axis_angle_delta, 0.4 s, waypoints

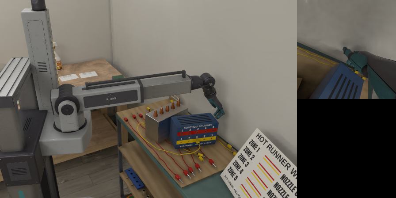R 797 92 1008, -31 -3 -95, 95 10 -31, 0, tips 64 96 80, 24 89 110, 5 93 116, -14 87 111, -33 77 96. Base. Camera 249 -1257 1884, 13 87 -48, 99 -14 1

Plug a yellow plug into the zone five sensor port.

position: 0.1 0.0 -2.2; thumb: 0.0 0.0 -0.1; index: 0.0 0.1 0.0; middle: 0.0 0.0 0.0; ring: 0.0 0.0 0.0; little: 0.0 0.0 0.0
base: 0.0 0.0 0.0
